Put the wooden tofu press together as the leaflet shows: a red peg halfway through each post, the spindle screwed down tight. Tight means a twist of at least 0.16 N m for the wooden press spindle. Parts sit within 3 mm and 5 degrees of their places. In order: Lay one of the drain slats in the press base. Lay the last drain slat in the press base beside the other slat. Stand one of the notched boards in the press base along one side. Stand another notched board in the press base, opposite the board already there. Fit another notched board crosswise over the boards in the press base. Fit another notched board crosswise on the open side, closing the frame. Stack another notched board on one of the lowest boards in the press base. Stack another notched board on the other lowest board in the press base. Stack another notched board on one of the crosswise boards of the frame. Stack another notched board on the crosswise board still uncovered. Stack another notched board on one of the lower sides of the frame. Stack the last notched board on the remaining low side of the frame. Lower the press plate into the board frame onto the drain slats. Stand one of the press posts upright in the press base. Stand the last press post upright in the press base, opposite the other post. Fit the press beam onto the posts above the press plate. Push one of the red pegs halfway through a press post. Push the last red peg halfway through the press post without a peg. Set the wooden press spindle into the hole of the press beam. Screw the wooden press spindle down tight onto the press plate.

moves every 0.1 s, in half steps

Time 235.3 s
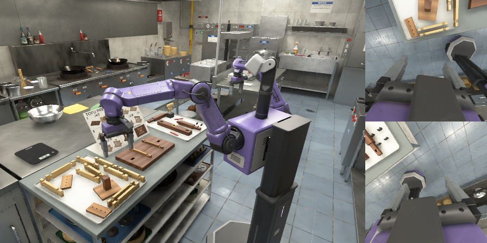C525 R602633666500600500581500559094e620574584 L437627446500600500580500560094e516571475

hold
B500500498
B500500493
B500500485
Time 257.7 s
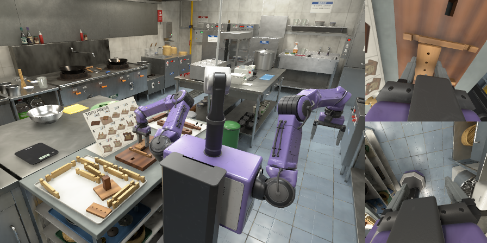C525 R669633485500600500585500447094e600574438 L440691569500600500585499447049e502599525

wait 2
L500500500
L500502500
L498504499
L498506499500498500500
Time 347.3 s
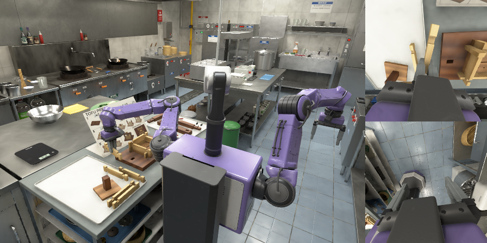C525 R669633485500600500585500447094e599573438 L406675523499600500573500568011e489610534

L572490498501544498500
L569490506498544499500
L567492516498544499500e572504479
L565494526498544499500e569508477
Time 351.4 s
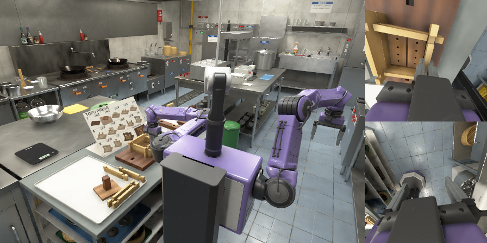C525 R670633485500600500585500447094e600574438 L458683556500600501585500447011e531620515

hold
hold
L503502499
hold
hold
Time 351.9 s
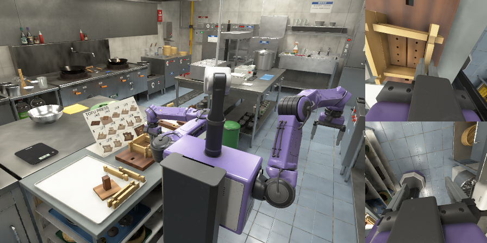C525 R669633485500600500585500447094e600574438 L458683556500600501585501447011e531620515

hold
L502504501501500498514
L502504501501500498513
L500502500
hold
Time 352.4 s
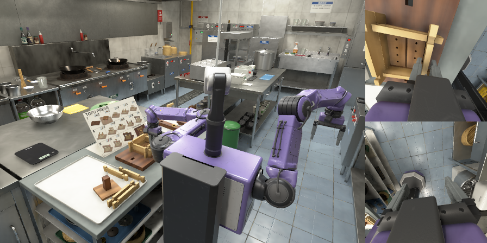C525 R669633485500600500585500447094e600574438 L458684556500600501585500447024e531620515

hold
hold
L500496500
L500490500
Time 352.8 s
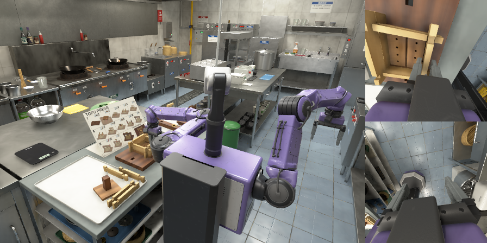C525 R669633485500600500585500447094e600574438 L458683556500600501585500447024e531620515

L500482500
L498474499
L496466494500496500500
L492464488500492500505
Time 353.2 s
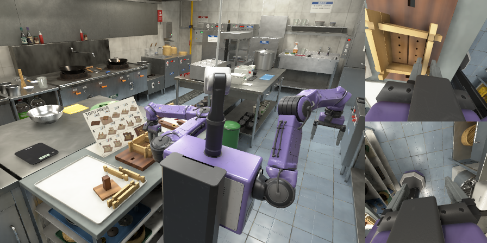C525 R669633485500600500585500447094e600574438 L458679556500600501585500448024e531617514

L486468481500484500500e498486499
L478476471500476500500e497492503
L468486462500468500497
L461494455500462500500
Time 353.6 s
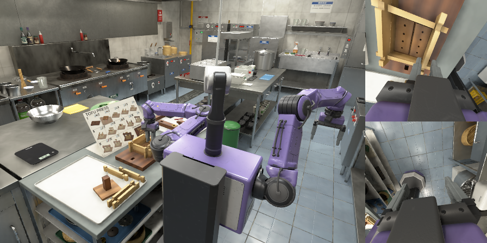C525 R669633485500600500585500447094e599573438 L453675550500600502592500462026e530615515

L458496451500458500500
L457498447498456499500e482494516
L456498446498456499500e479498519
L454498445498456499500e476498520
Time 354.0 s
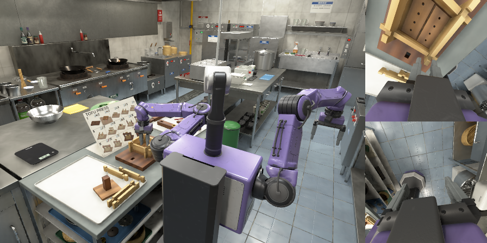C525 R669633485500600500585500447094e600573438 L445674541500600501599500488026e527613517

L452500445500454500500e473496523
L453500447500454500500
L453502447499456502500
L454506450499456502500
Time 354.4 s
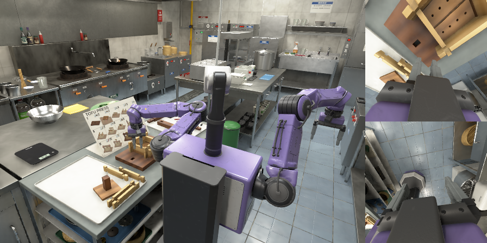C525 R669633485500600500585500447094e600573438 L437674532500600501599500515026e521612521

L452510449499456502500e460502528
L451514451500456500500e454504532
L453518452498456499500e450506531
L455518453498456499500e451504529
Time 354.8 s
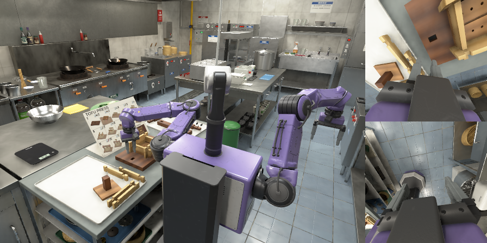C525 R669633485500600500585500447094e600573438 L429676524500600501592500538026e513612527

L457518453500454500500e450504526
L458518451500454500500
L457520453500456500500
L455522453500456500500
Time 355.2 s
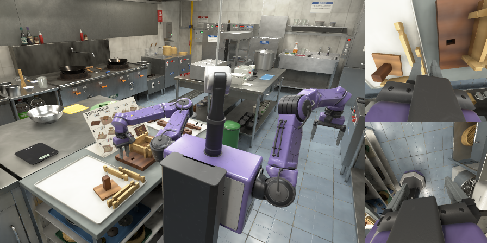C525 R669633485500600500585500447094e600573438 L421680514500600501576499565026e503612531

L454522454499456502500e439508522
L454522454499458502500e437510521
L461524459499464502500e441512516
L467526466500470500500e447510512
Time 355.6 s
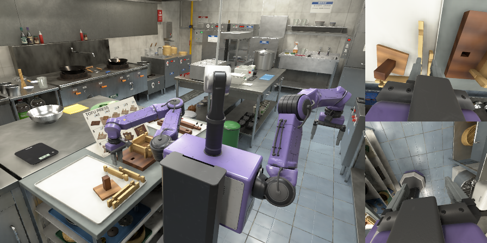C525 R669633485500600500585500447094e599573438 L413685507500600501558500581026e492613535

L476528475500478500500
L483526484500484500500
L492522492
L497516497
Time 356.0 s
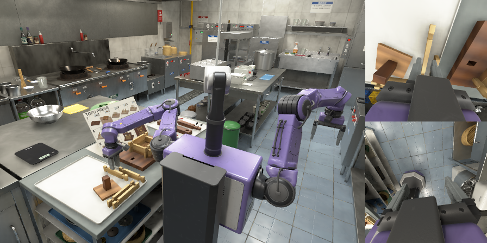C525 R669633485500600500585500447094e599573438 L410689504500600501551499586026e486615536

hold
L500504500
hold
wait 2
L500502500
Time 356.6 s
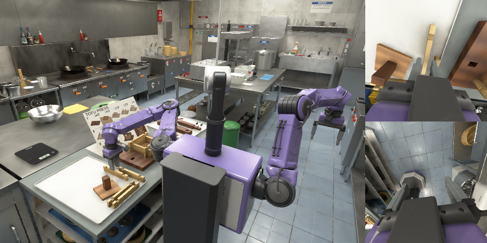C525 R669633485500600500585500447094e599573438 L410690504500600501551500586026e485615536

L500504500500500500503
L500508500
L500512500498500499496
L502518501
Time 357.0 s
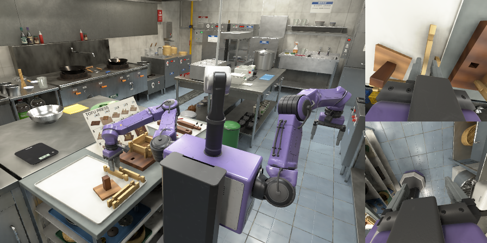C525 R669633485500600500585500447094e599573438 L410691504500600500551500586027e485615536

L502522501
L502526501
L499526502
L499524502e496514505
